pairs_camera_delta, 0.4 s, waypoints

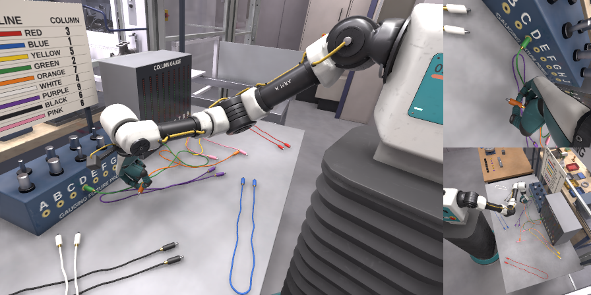R -217 116 711, 51 74 43, -76 16 63, 2, tips 18 34 106, 19 57 108, 6 45 63, -10 42 56, -22 42 51. Base. Camera 515, 8 -87 -48

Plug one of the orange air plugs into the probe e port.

position x=-16 y=+3 z=-2 rotation rx=+1.4 ry=+10.1 rz=+15.6 grip=-2 thumb thumb_x=+0 thumb_y=+4 thumb_z=-2 index index_x=+0 index_y=-5 index_z=-2 middle middle_x=+0 middle_y=+0 middle_z=+0 ring ring_x=+0 ring_y=-1 ring_z=+2 little little_x=+0 little_y=+0 little_z=+0 | base forward=+0 left=+0 turn_left=+0.0
